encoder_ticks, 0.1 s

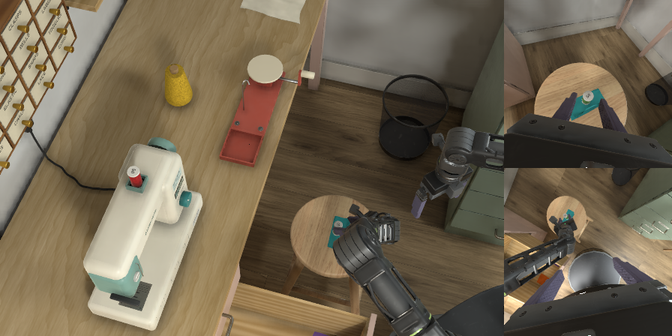R joints -47 12 -10 100 -14 81 42, 391 -17 940, 0 0 -100, 0 -100 0, 110. L joints 6 63 18 108 -127 46 123, 591 83 542, 57 9 -82, 14 -99 0, 50. Torso joints 375. Camera -106 743 2458, 46 -23 -86, -48 -88 -2
1509,2188,1939,3186,1890,2967,2521,110,2113,2767,2249,3272,603,2569,3443,50,375

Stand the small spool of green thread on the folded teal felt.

1508,2188,1939,3186,1890,2967,2521,110,2099,2689,2266,3266,842,2508,3248,50,375
